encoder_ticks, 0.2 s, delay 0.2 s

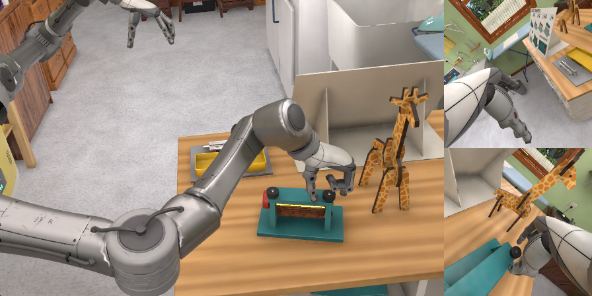R joints 73 43 -61 83 52 -73 56, 816 -167 111, 0 1 -100, 100 1 0, 30, tips 13 18 134, 16 83 136, 7 47 80, -10 44 72. L joints 15 82 22 130 82 -96 40, 490 464 266, 0 0 -100, -100 0 0, 104, tips 9 10 133, 25 -112 135, 6 -113 135, -11 -113 131. Torso joints 644. Camera 510 -903 758, 10 83 -55, 98 -17 -8
2874,2532,1358,2996,2636,1222,2687,30,13,18,134,16,83,136,7,47,80,-10,44,72,2217,2976,2301,3524,2979,960,2503,104,9,10,133,25,-112,135,6,-113,135,-11,-113,131,644

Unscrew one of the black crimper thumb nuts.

2874,2532,1358,2995,2637,1222,2684,22,14,23,134,16,76,136,7,47,80,-10,44,72,2217,2976,2301,3524,2979,960,2502,104,9,10,133,25,-112,135,6,-113,135,-11,-113,131,644
